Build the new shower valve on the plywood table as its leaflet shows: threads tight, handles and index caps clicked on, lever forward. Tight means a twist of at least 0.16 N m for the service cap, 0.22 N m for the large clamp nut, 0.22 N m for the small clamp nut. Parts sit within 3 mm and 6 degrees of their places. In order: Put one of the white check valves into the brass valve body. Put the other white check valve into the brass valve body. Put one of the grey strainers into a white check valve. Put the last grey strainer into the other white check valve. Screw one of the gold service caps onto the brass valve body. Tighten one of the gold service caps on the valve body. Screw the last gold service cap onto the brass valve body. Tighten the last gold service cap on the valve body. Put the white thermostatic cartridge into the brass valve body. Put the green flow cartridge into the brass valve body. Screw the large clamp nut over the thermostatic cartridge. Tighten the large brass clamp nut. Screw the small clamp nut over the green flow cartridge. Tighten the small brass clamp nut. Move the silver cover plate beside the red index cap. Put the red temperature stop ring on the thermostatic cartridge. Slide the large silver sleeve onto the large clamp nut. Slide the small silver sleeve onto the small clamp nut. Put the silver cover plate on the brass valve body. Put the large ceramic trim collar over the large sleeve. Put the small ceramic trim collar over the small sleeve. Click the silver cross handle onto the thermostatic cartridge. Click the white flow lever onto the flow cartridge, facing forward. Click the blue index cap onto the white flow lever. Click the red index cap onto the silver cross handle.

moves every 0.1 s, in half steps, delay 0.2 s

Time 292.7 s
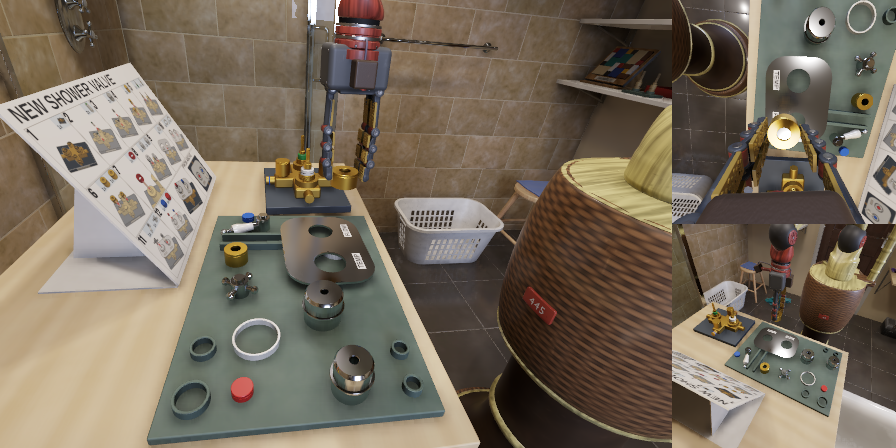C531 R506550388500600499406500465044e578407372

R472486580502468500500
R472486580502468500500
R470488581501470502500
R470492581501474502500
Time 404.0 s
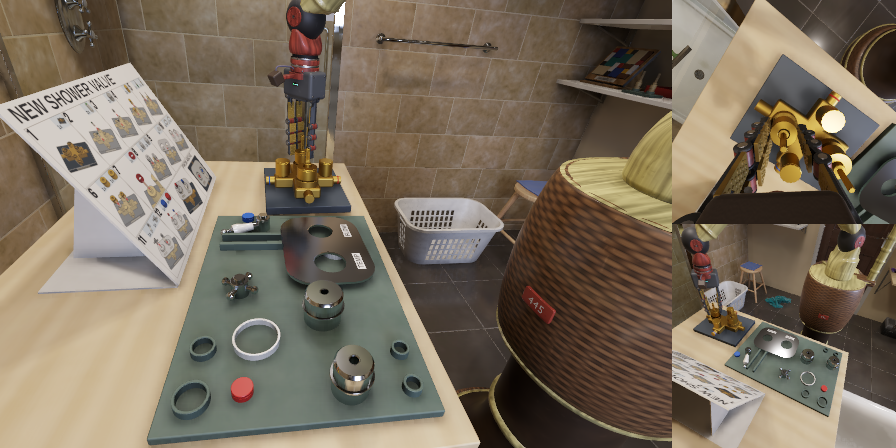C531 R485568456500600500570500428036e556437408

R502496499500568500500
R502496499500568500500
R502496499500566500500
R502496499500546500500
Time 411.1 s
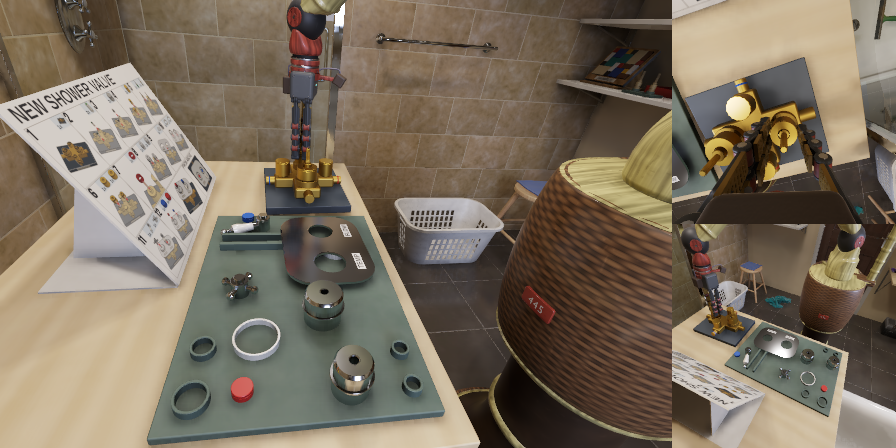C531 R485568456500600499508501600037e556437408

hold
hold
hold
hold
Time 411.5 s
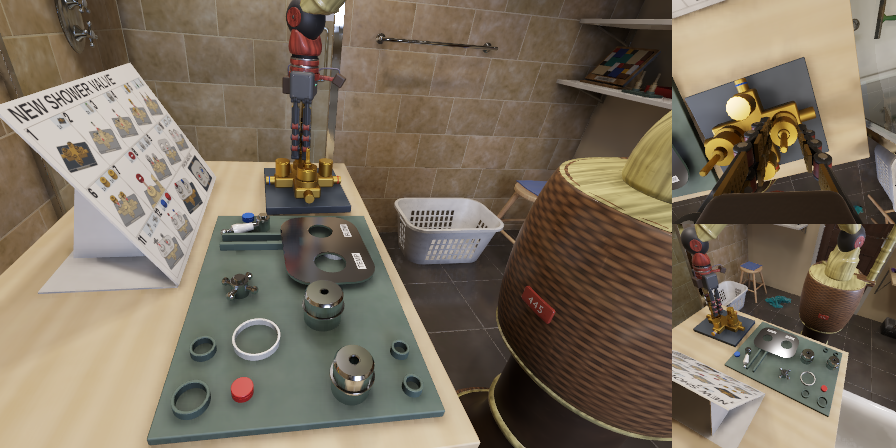C531 R485568456500600499508501600036e556437408

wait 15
R502494499500512500500
R502494499500542500500
R502494499500568500500
R502494499500578500500
R502494499500580500500
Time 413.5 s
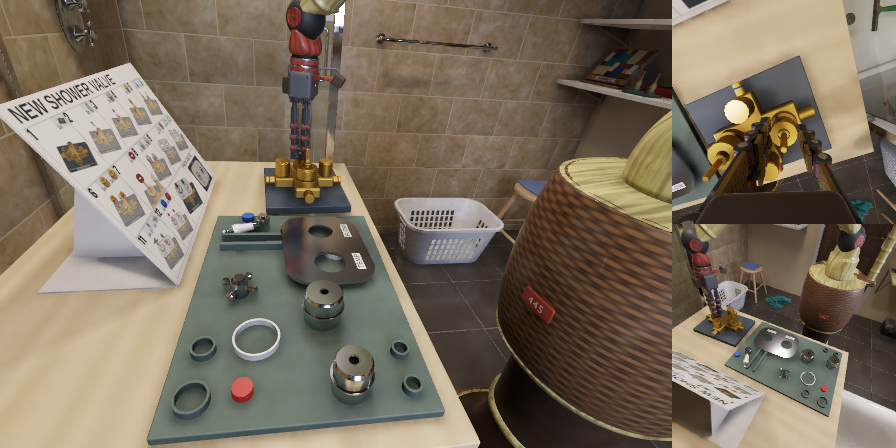C531 R485568456500600499528501596036e556437408

R502494499500580500500
R502494499500580500500
R502494499500580500500
R503494497500580498500
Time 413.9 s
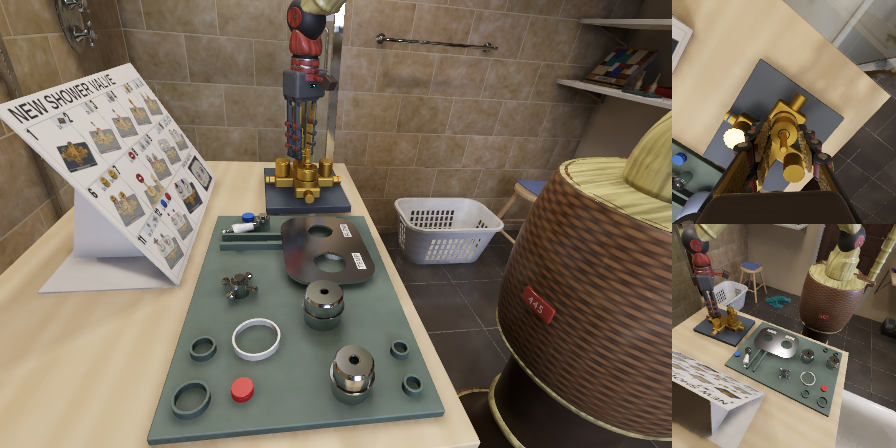C531 R485568456500600499572501569036e556437408

R503494497500580498500
R503494497500580498500
R504494499500578500500
R504494499500578500500
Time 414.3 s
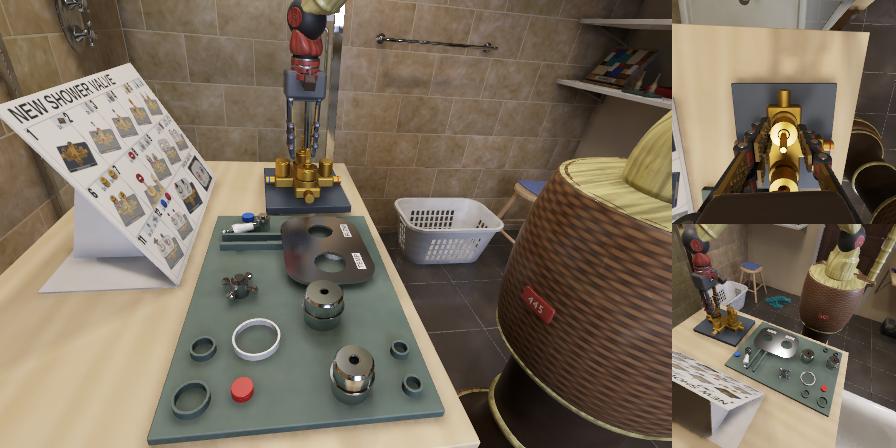C531 R485568456500600500599501516036e556437408

R503494497500580498500
R503494497500580498500
R503494497500580500500
R502494499498580500500
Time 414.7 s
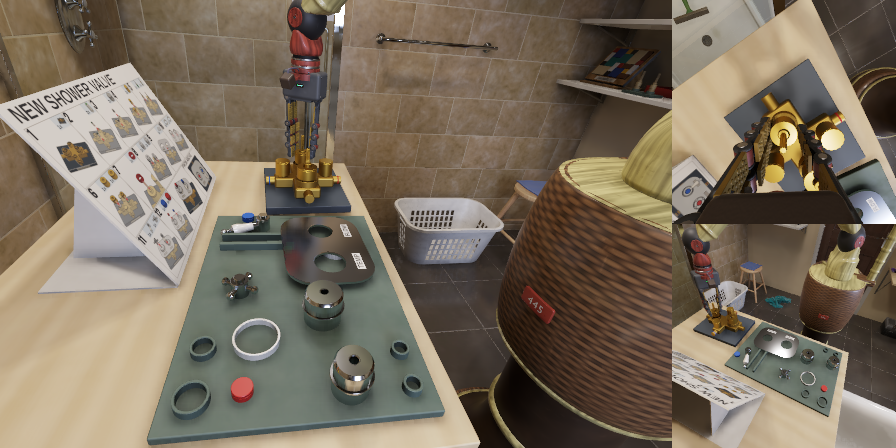C531 R485568456500600500587500451036e556436408

R504494499498580500500
R502494499500580500500
R502496499500580500500
R502496499500580500500
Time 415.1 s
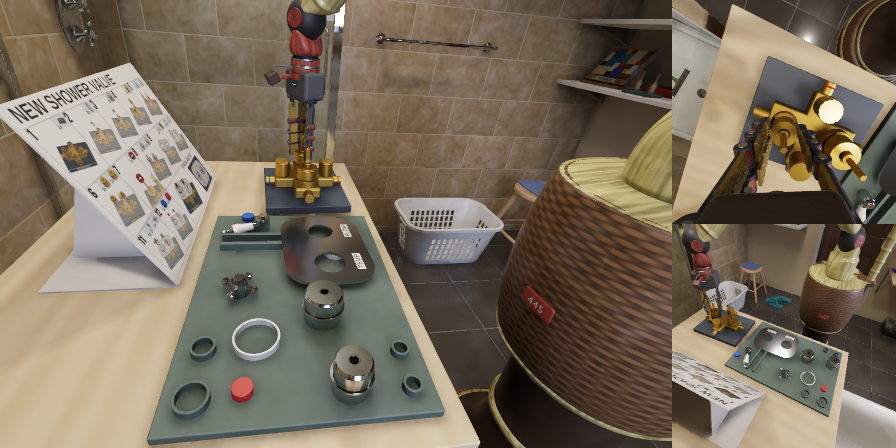C531 R485568456500600500551500414036e556436408

R502494499500568500500
R502494499500536500500
hold
hold
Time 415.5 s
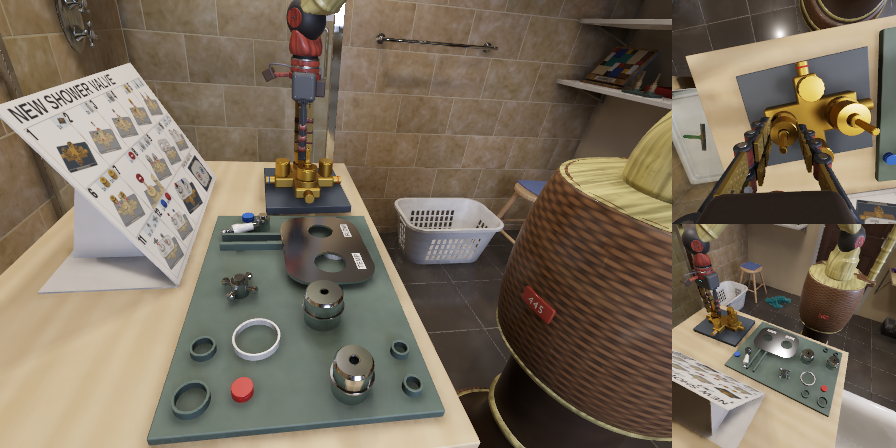C531 R485569456500600500494500400036e556437408

R502496499500500500520
hold
hold
hold
hold
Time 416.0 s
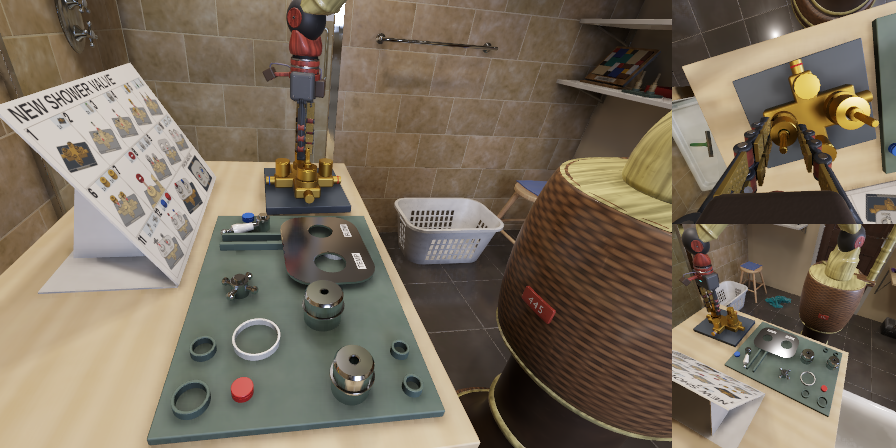C531 R485568456500600500493500400038e556437408

hold
hold
hold
hold
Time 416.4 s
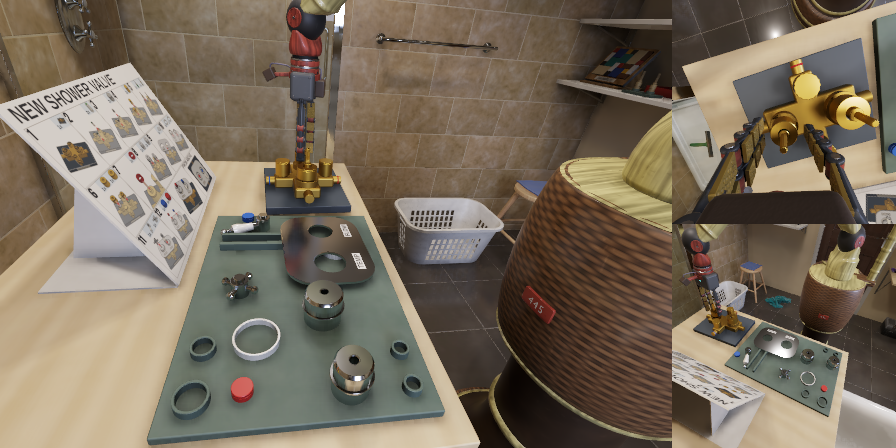C531 R485569456500600500493500400056e556437408

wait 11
R502496499500490500500
R502496499500466500500
R502496499500446500500
R502496499500440502500
R502496499500438502500
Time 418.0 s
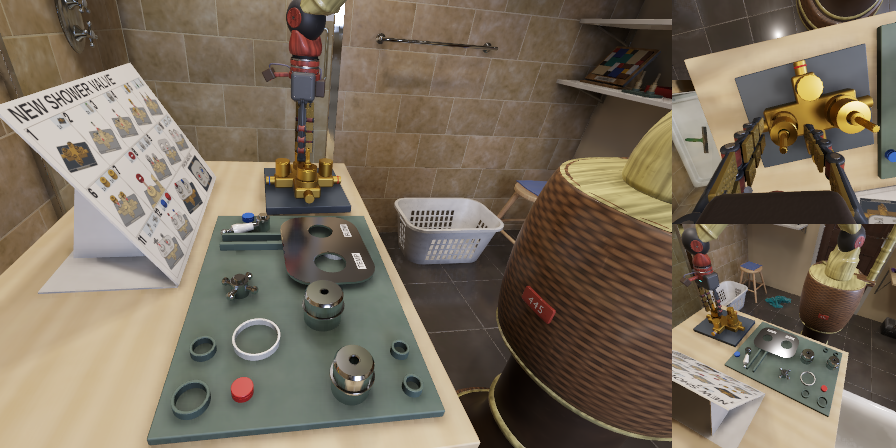C531 R485569456500600500504500400056e556437408

R502496499500438500500
R502496499500438500500
R502496499500440500500
R502496499500440500500
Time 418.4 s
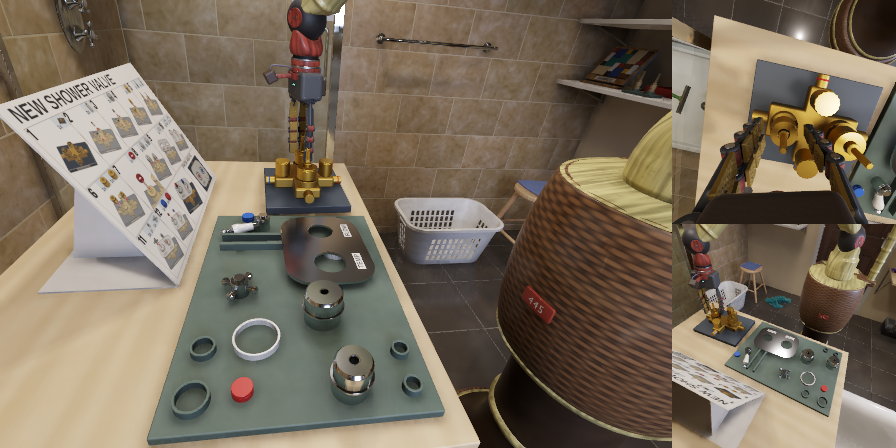C531 R485569456500600500548500412056e556437408

R502494499500438500500
R502496499500438502500
R502496499500438502500
R502496499500438500500
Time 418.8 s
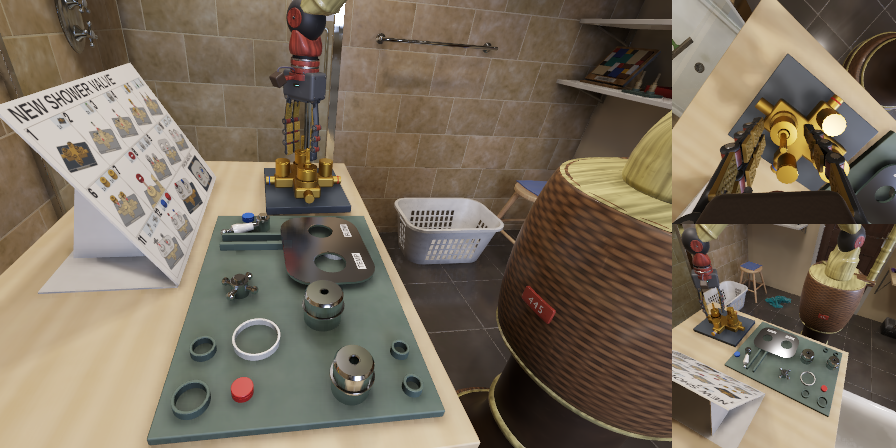C531 R485568456500600500585500448056e556437408

R502496499502438500500
R502496499502440500500
R502496499500440500500
R502496499500438500500
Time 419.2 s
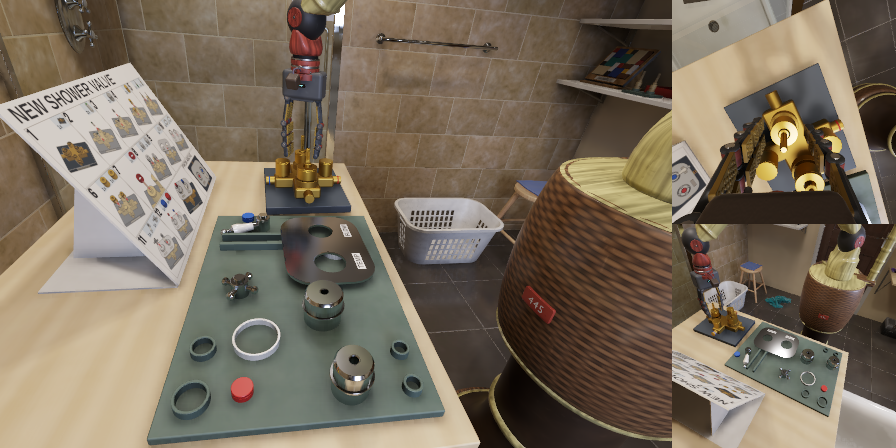C531 R485569456499600500600501492056e556437408

R502496499500438500500
R502496499500438500500
R502496499500438500500
R502496499500440500500
